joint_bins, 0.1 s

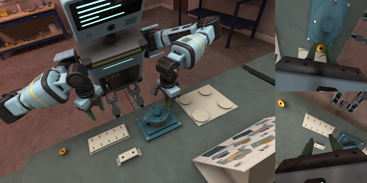R joints 129 46 -76 124 -72 103 -138, 392 -183 193, 0 0 -100, -62 78 0, 50. L joints 140 37 -104 114 105 -82 167, 446 142 126, 0 0 -100, -100 -5 0, 31. Torso joints 380. Base. Camera 883 -104 676, -72 18 -67, 37 91 -16

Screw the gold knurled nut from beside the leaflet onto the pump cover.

128 128 128 128 128 128 128 116 127 128 128 128 127 129 128 0 128 128 128 128
